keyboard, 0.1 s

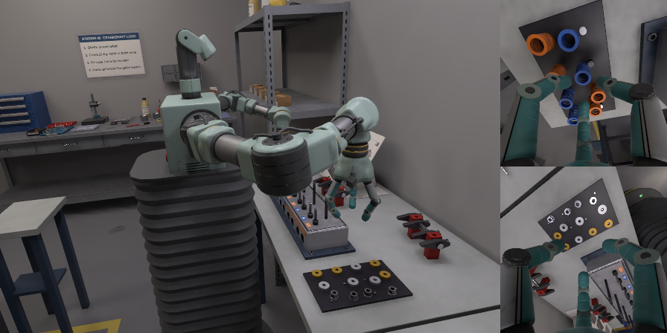R 233 390 715, 0 100 0, -64 0 77, 59, tips 0 -38 146, 32 19 146, -32 19 146. L 134 530 1490, 0 100 0, 43 0 -91, 40, tips 0 29 146, 24 -14 147, -24 -14 147. Base. Camera 625, -2 34 94, 100 6 0

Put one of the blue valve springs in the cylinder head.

L> f5
